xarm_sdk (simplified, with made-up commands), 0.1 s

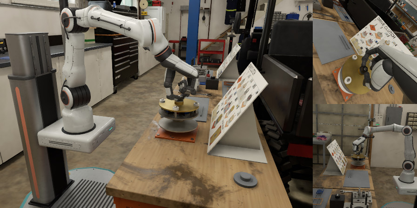R 596 -100 133, 0 0 -100, 85 53 0, 1, tips 12 50 155, 38 83 157, 9 62 100, -14 58 89, -30 58 80. Base. Camera 718 -954 419, -23 91 -33, 97 25 1
arm.set_servo_cartesian([596.1, -100.5, 132.7, 179.9, -0.1, 121.7])
arm.set_gripper_position(7)
arm.move_thumb(12.1, 50.3, 154.8)
arm.move_index(37.9, 83.0, 157.3)
arm.move_middle(9.3, 62.4, 99.5)
arm.move_ring(-13.8, 58.0, 89.2)
arm.move_little(-30.1, 57.8, 80.0)
base.move(0.0, 0.0, 0.0)

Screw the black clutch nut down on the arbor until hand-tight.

arm.set_servo_cartesian([595.6, -101.0, 132.1, 179.9, -0.1, 121.7])
arm.set_gripper_position(0)
arm.move_thumb(21.2, 52.3, 152.8)
arm.move_index(30.9, 80.0, 154.3)
arm.move_middle(9.3, 62.4, 98.8)
arm.move_ring(-13.8, 58.0, 88.5)
arm.move_little(-29.8, 57.9, 80.1)
